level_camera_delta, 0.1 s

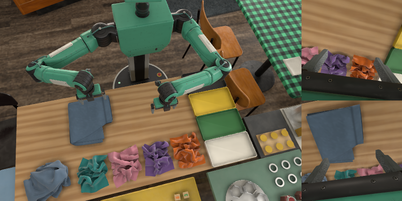R -274 1017 456, 0 100 0, 97 0 25, 110. L 104 1042 418, 0 100 0, 97 0 25, 110. Base. Camera 1293, 3 91 41, 100 -3 0

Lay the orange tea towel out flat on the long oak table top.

R497503495501500500500 L497503495501500500500
